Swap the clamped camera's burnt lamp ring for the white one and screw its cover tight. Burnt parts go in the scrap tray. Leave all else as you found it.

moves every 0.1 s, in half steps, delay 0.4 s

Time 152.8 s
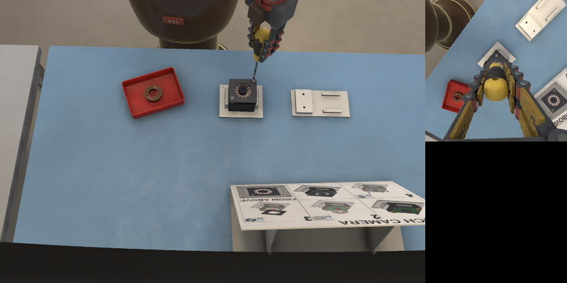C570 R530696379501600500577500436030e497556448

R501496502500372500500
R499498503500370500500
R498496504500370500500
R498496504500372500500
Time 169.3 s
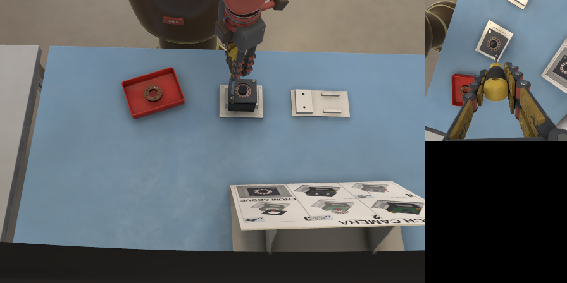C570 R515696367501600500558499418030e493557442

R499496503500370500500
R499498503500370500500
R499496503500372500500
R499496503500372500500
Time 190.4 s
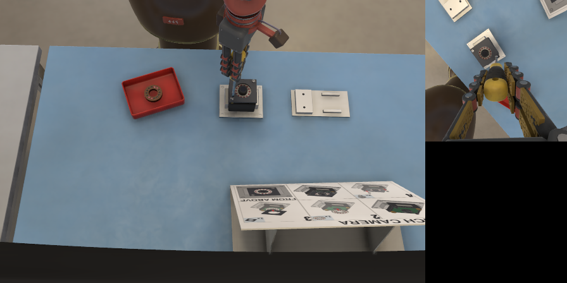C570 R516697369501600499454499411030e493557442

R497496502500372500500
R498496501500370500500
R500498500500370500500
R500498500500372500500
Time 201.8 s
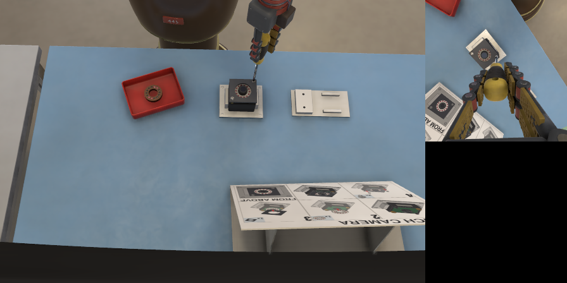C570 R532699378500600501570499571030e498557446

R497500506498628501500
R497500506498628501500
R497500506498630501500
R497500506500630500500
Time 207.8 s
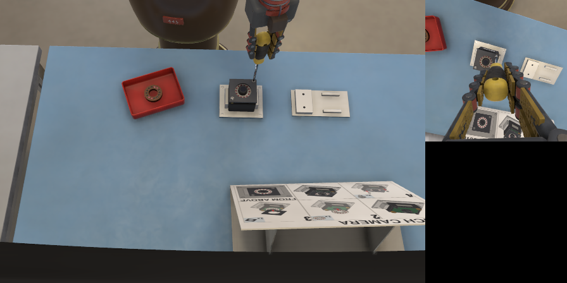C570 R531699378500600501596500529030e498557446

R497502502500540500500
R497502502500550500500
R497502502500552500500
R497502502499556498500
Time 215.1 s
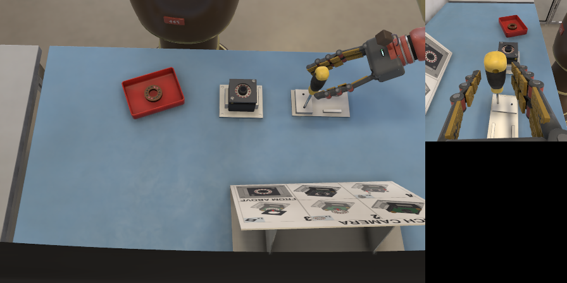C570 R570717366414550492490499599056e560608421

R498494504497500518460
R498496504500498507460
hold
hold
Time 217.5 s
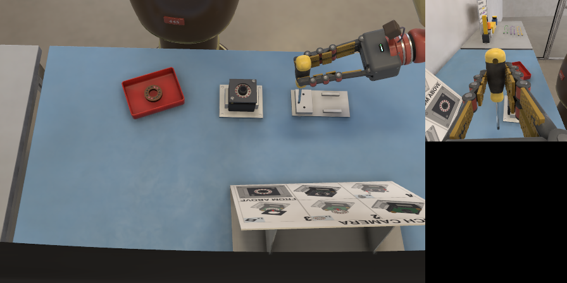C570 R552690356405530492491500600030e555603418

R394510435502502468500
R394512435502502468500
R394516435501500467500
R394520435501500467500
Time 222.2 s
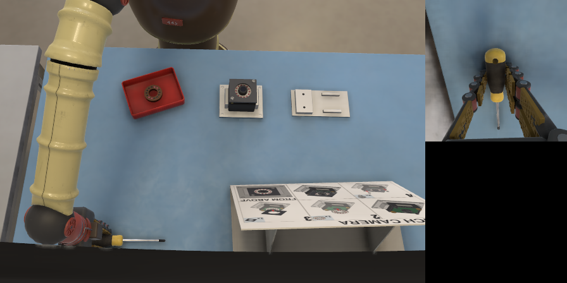C570 R438751278506600501499499600030e455637372

hold
hold
R499496503500500500529
hold
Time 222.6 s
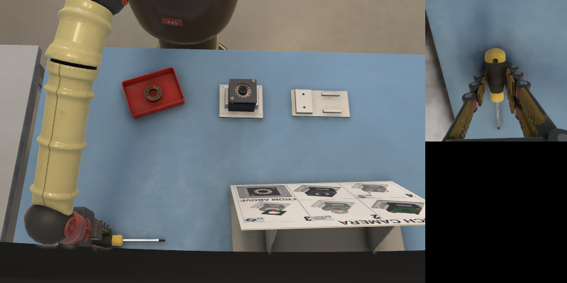C570 R438751278506600501499499600030e455637372

hold
hold
hold
hold
hold
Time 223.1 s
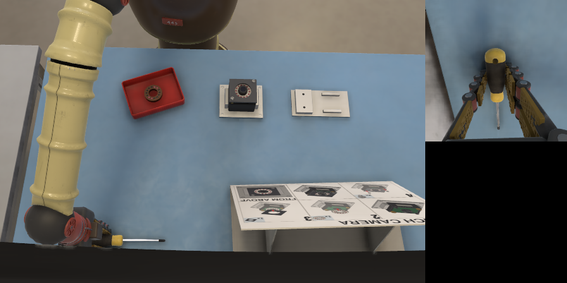C570 R438751278506600501499499600031e455637372

hold
R502492503
R502474503
R500450504
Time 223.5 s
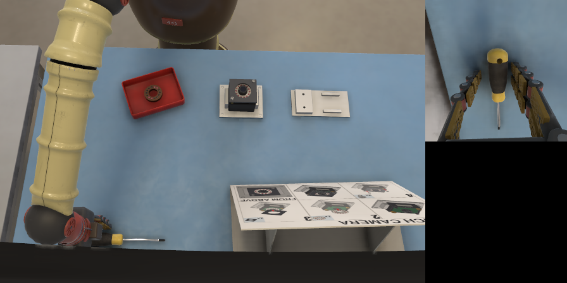C570 R438751278506600501499499600059e455637372

R501428506
R503420517500500500515
R507414531
R510414548
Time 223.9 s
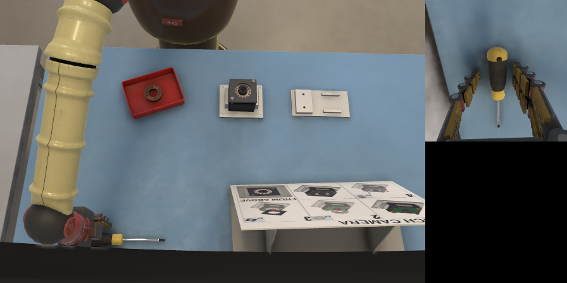C570 R438748278506600501499499600059e455636372

R512418565
R514426571502500499500
R512442560
R508462542
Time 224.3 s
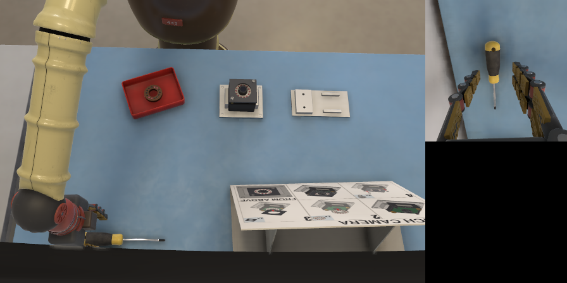C570 R439733281506600500499500600059e456622376

R503482521
hold
hold
hold
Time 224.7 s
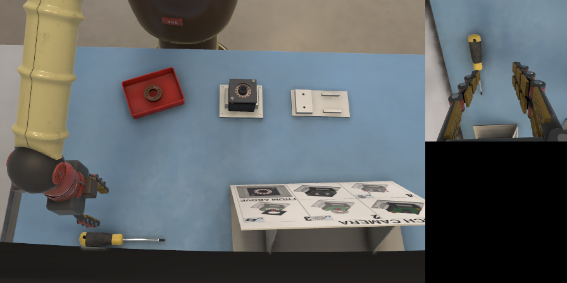C570 R441720294506600500499500600060e458602385

hold
hold
hold
hold
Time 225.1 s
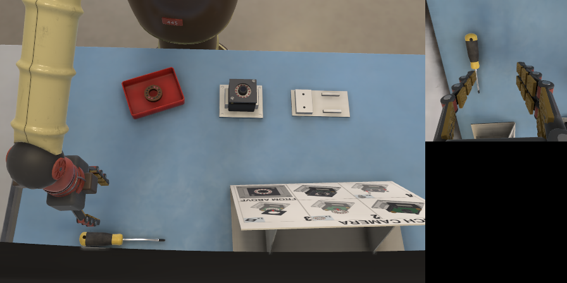C570 R442719295506600501499499600074e458600386

hold
hold
hold
hold
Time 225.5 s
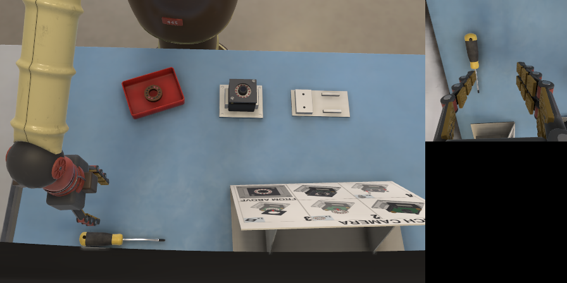C570 R442719295506600501499499600074e458600386

hold
hold
hold
hold
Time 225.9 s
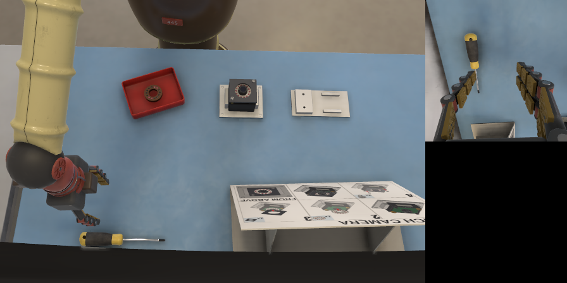C570 R442719295506600501499499600074e458600386

hold
hold
hold
hold
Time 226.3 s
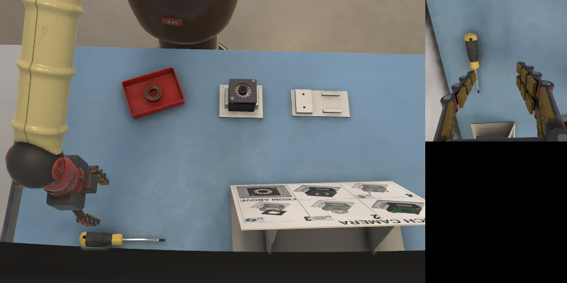C570 R442719295506600501499499600074e458600386

done
